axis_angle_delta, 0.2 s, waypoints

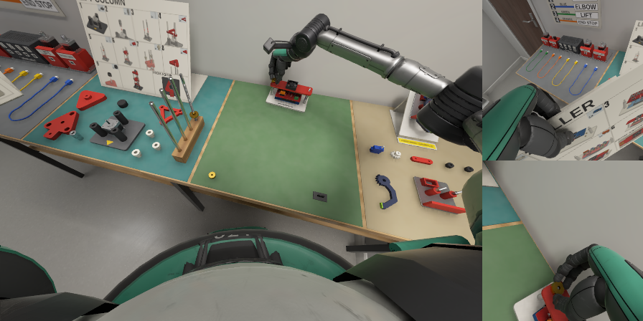R 662 -197 934, 5 1 -100, 99 15 5, 13, tips 12 33 123, 24 61 125, 5 59 123, -10 42 57, -22 41 51. L 343 626 1323, 7 -27 -96, -79 -60 11, 0, tips 15 -35 124, 21 -48 125, 5 -47 124, -12 -45 121, -27 -48 109. Base. Head -6 56. Camera 108 -7 1314, 49 -6 -87, -10 -99 1

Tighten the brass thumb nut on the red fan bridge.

right position: 0.0 0.1 0.0; rotation: 0.01 0.02 -1.00 1.9; gripper: 0.0; thumb: 1.1 2.2 -0.8; index: -0.2 -1.1 -0.4; middle: 0.0 -0.5 -0.2; ring: -0.1 0.1 -0.1; little: 0.0 0.0 0.0
left position: 0.0 0.0 0.1; gripper: 0.0; thumb: 0.0 -2.4 -1.0; index: -0.2 1.9 -1.0; middle: 0.0 0.3 -0.2; ring: 0.1 0.3 -0.2; little: 0.0 0.0 0.0
base: 0.0 0.0 0.0
